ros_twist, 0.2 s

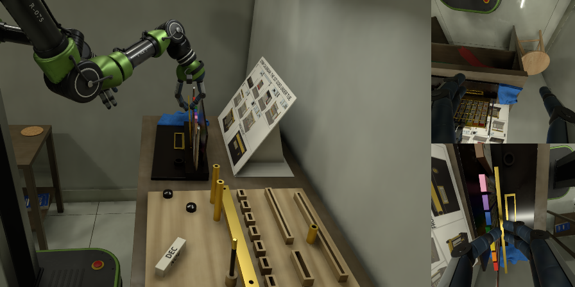R 491 152 951, -1 0 -100, -100 4 1, 0, tips 0 -10 145, 12 7 146, -12 7 146. L 232 296 922, 48 0 -88, 0 100 -1, 126, tips 0 72 146, 12 -71 147, -12 -71 147. Base. Camera 384 -962 1423, 16 86 -48, 99 -14 7

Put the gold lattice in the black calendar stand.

right_twist: {linear: {x: -0.001, y: 0.002, z: 0.001}, angular: {x: 0.00, y: 0.00, z: 0.00}}
right_gripper: {position: 0.000}
right_thumb: {thumb_x: 0.000, thumb_y: 0.000, thumb_z: 0.000}
right_index: {index_x: 0.000, index_y: 0.000, index_z: 0.000}
right_middle: {middle_x: 0.000, middle_y: 0.000, middle_z: 0.000}
left_twist: {linear: {x: 0.000, y: 0.000, z: 0.000}, angular: {x: 0.00, y: 0.00, z: 0.00}}
left_gripper: {position: 0.125}
left_thumb: {thumb_x: 0.000, thumb_y: 0.000, thumb_z: 0.000}
left_index: {index_x: 0.000, index_y: 0.000, index_z: 0.000}
left_middle: {middle_x: 0.000, middle_y: 0.000, middle_z: 0.000}
cmd_vel: {linear: {x: 0.000, y: 0.000}, angular: {z: 0.00}}
